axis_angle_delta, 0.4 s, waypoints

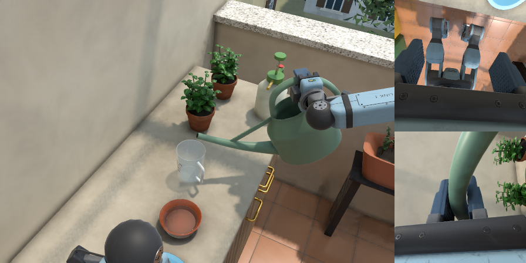R 437 -705 405, 53 -85 1, -14 -9 -99, 20. L 511 32 366, 0 0 -100, 0 -100 0, 94. Camera 345 221 986, 30 -67 -68, -90 -44 5

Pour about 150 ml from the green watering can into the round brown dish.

right position: 1.6 1.3 2.0; rotation: -0.56 0.83 -0.03 5.1; gripper: 0.0
left position: -0.1 0.1 0.0; rotation: -0.95 -0.23 -0.21 0.1
